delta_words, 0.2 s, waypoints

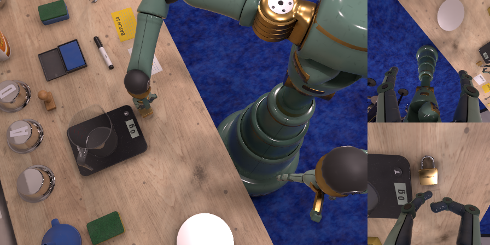R -125 982 383, 0 100 0, 87 0 50, 0, tips 0 0 97, 0 7 71. L 224 645 88, 0 100 0, -93 0 37, 83, tips 0 50 96, 0 -49 97. Camera 1050, -1 95 32, 100 1 0

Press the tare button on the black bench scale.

R right 0 tipright 1 open 2t500493503i500502508 L right 0 tipaway 0
